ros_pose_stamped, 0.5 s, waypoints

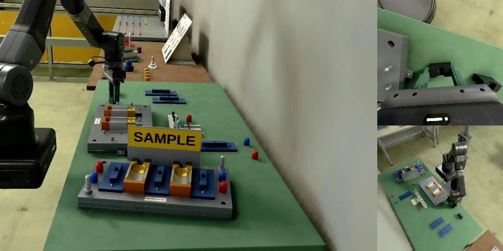R 343 437 892, 0 0 -100, -36 93 0, 51. Base. Camera 423 -1146 1412, 13 92 -37, 99 -12 6
pose: {position: {x: 0.3431, y: 0.4366, z: 0.8919}, orientation: {x: -0.181, y: 0.983, z: 0.000, w: 0.000}}
gripper: {position: 0.0513}
base: {forward: 0.0000, left: 0.0000, turn_left: 0.000}

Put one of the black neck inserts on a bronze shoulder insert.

pose: {position: {x: 0.3430, y: 0.4368, z: 0.9028}, orientation: {x: -0.181, y: 0.983, z: -0.001, w: 0.000}}
gripper: {position: 0.0397}
base: {forward: -0.0001, left: 0.0000, turn_left: 0.000}
